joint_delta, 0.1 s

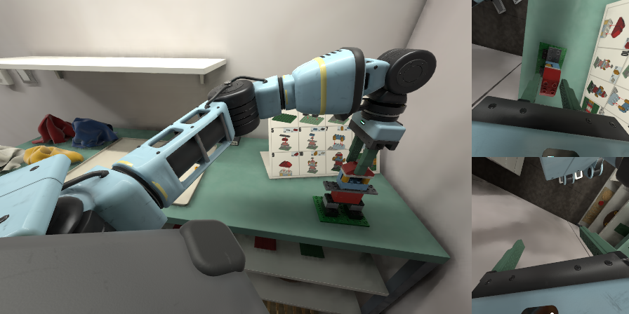R joints 33 119 48 123 -36 108 -125, 270 -310 326, 0 0 -100, 0 100 0, 110. L joints 134 33 -86 71 96 -104 2, 612 245 171, -1 1 -100, 60 80 0, 40. Torso joints 345. Base. Head 60 33. Camera 179 77 425, 41 73 -55, 87 -49 0

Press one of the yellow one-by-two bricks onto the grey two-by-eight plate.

R500500500500501500500500 L514511508505506481498500 B500500500
